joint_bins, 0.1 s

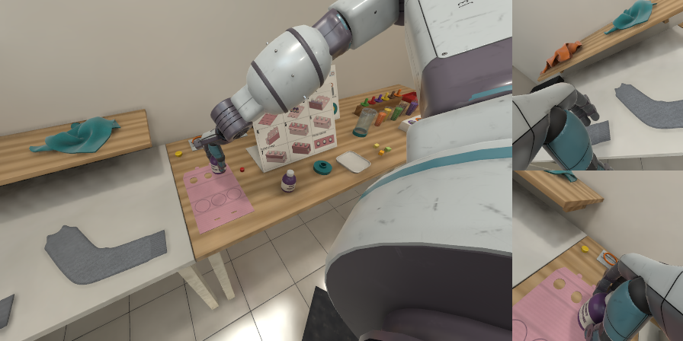R joints -12 122 18 127 46 -50 100, 644 -354 115, 1 0 -100, 96 -27 1, 45, tips 21 24 153, 30 90 155, 6 90 154. L joints 80 67 -46 137 52 -87 60, 599 253 196, 0 0 -100, -100 0 0, 84, tips 21 -6 154, 30 -110 154, 6 -110 154. Torso joints 400. Base. Head -49 45. Camera 201 -62 574, 47 -54 -70, -76 -65 0

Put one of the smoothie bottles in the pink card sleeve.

123 130 133 135 121 122 135 65 128 128 128 128 128 128 128 128 128 128 128 128 128 128 128 128 181 128 128 128 128 128 128 128 128 128 128 128 128 128 128 128
